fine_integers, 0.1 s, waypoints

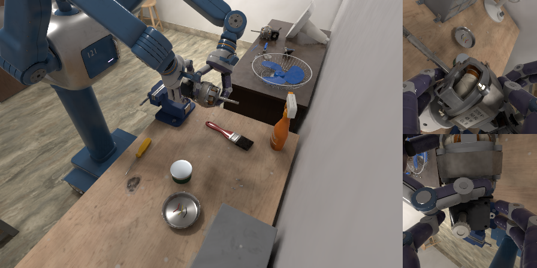R 572 -25 275, 2 59 -81, 5 -81 -59, 69, tips 0 -44 146, 12 42 147, -12 43 147. L 648 -19 259, 1 -74 -67, -72 -47 51, 67, tips 0 45 145, 12 -36 146, -12 -42 147. Camera 889 -551 726, -30 60 -74, 89 46 2
57194,-2510,27542,-25122,-502,-461,6900,0,-4371,14558,1151,4219,14679,-1151,4258,14692,64764,-1892,25879,21575,-9100,4175,6693,0,4522,14482,1152,-3605,14613,-1151,-4157,14698

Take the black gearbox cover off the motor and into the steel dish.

57056,-2553,27467,-25085,-486,-440,5246,0,-3491,14559,1151,3345,14680,-1151,3392,14692,64622,-1823,26127,21526,-9246,4107,5239,0,932,13631,1152,-781,13907,-1152,-904,13866
